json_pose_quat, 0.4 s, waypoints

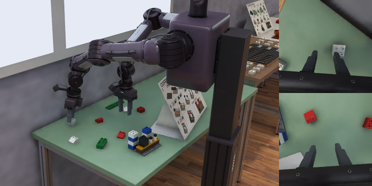R 384 -33 99, 0 0 -100, 97 -23 0, 45. L 622 85 53, 14 5 -99, 31 -95 0, 38. Base. Camera -377 1435 917, 39 -83 -40, -90 -44 4
{"right": {"position": [0.384, -0.033, 0.099], "rotation": [0.003, -0.786, -0.619, 0.000], "gripper": 0.045}, "left": {"position": [0.622, 0.085, 0.053], "rotation": [0.012, -0.985, -0.157, -0.071], "gripper": 0.038}, "base": [0.000, 0.000, 0.000]}

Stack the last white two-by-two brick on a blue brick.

{"right": {"position": [0.448, -0.112, 0.076], "rotation": [0.004, -0.783, -0.622, 0.000]}, "left": {"position": [0.642, 0.050, 0.043], "rotation": [0.013, -0.983, -0.157, -0.089]}}
